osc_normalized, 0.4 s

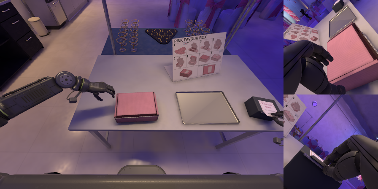R 398 -715 865, 72 -19 -66, 64 -17 75, 0, tips 12 34 104, 19 44 106, 3 45 105, -12 43 103, -23 40 91. L 467 184 935, 5 -19 -98, -26 94 -20, 53, tips 12 -7 104, 17 -72 105, 3 -72 106, -10 -73 102, -23 -74 92. Base. Head 0 53. Camera 126 0 1415, 60 0 -80, 0 -100 0

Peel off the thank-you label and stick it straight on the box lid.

[-0.028, 0.008, 0.021, 0.000, 0.000, 0.000, 1.00, 0.001, 0.015, -0.010, 0.000, -0.012, -0.008, 0.002, -0.006, -0.002, 0.003, -0.014, -0.004, 0.000, 0.000, 0.000, 0.000, 0.000, 0.000, 0.000, 0.000, 0.000, -0.31, 0.000, 0.000, 0.000, 0.000, 0.000, 0.000, 0.000, 0.000, 0.000, 0.000, 0.000, 0.000, 0.000, 0.000, 0.000, 0.000, 0.000, 0.000, 0.000, 0.000]
